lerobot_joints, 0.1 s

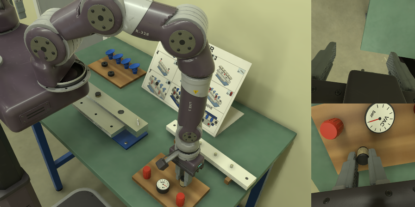R joints 57 59 32 90 -7 -1 -50, 238 -459 53, 0 0 -100, 0 100 0, 22. L joints 60 21 26 104 0 29 -60, 240 498 293, 0 0 -100, 0 -100 0, 94. Torso joints 931. Base. Camera -219 -786 838, 54 53 -65, 70 -71 0
{"right_j1.pos": 56.8, "right_j2.pos": 59.2, "right_j3.pos": 31.7, "right_j4.pos": 90.2, "right_j5.pos": -6.5, "right_j6.pos": -0.9, "right_j7.pos": -50.1, "right_grip.pos": 23, "left_j1.pos": 59.8, "left_j2.pos": 20.8, "left_j3.pos": 25.8, "left_j4.pos": 104.2, "left_j5.pos": -0.1, "left_j6.pos": 29.2, "left_j7.pos": -59.8, "left_grip.pos": 100, "t1.pos": 930.8, "forward.pos": 0.0, "left.pos": 0.0, "turn_left.pos": 0.0}

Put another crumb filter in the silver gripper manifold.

{"right_j1.pos": 56.8, "right_j2.pos": 59.0, "right_j3.pos": 32.1, "right_j4.pos": 89.9, "right_j5.pos": -6.3, "right_j6.pos": -0.9, "right_j7.pos": -50.3, "right_grip.pos": 18, "left_j1.pos": 59.8, "left_j2.pos": 20.7, "left_j3.pos": 25.8, "left_j4.pos": 104.3, "left_j5.pos": -0.1, "left_j6.pos": 29.2, "left_j7.pos": -59.8, "left_grip.pos": 100, "t1.pos": 930.7, "forward.pos": 0.1, "left.pos": 0.0, "turn_left.pos": 0.0}
